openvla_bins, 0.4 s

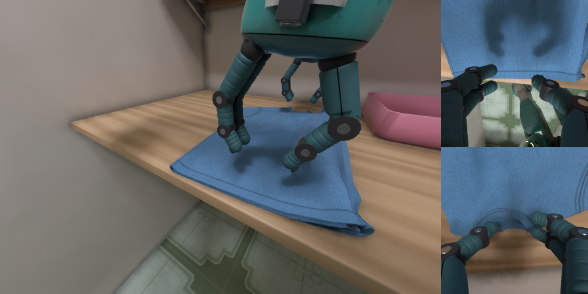R 229 -144 424, 8 75 66, -84 -31 45, 43, tips 0 -31 145, 12 29 147, -12 30 147. L 49 -1 167, -9 83 55, 83 36 -42, 44, tips 0 31 145, 12 -30 147, -12 -30 146. Base. Head -3 30. Camera 949, 0 -87 -50

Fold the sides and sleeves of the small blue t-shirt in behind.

97 126 142 125 126 131 88 128 128 128 128 128 128 128 128 128 100 126 145 123 132 121 88 128 128 128 128 128 128 128 128 128 128 128 128 128 128
